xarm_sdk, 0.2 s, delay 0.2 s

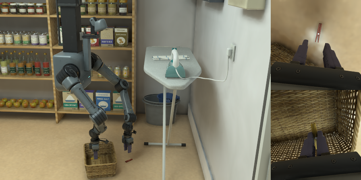R 164 -76 137, 0 0 -100, 35 -94 0, 12. L 371 133 102, 0 0 -100, 75 -66 0, 40. Base. Camera 826 -2081 1383, -17 93 -32, 98 18 1
right.set_servo_cartesian([164.3, -76.2, 136.6, 179.8, 0.1, 20.3])
right.set_gripper_position(104)
left.set_servo_cartesian([371.3, 133.1, 102.3, -179.9, -0.1, 48.5])
left.set_gripper_position(364)
base.move(0.0, 0.0, 0.0)

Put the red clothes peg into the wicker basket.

right.set_servo_cartesian([164.2, -76.2, 111.3, 179.8, 0.1, 20.3])
right.set_gripper_position(78)
left.set_servo_cartesian([371.3, 133.0, 77.2, -179.9, -0.1, 48.5])
